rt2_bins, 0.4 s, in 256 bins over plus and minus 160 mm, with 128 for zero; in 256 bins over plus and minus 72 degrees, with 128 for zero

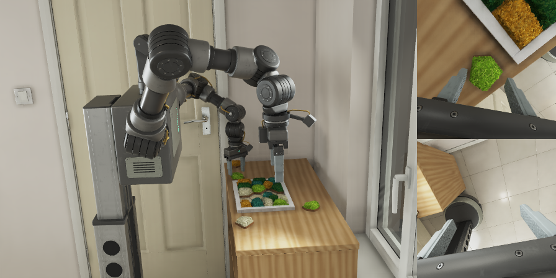R 449 -446 433, 0 0 -100, 0 -100 0, 110. L 344 546 44, 0 0 -100, -80 -60 0, 65. Base. Camera 344 -1633 895, -6 95 -30, 100 4 -5

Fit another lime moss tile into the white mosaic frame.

0 128 128 128 128 128 128 0 129 128 118 128 128 128 105 128 128 128
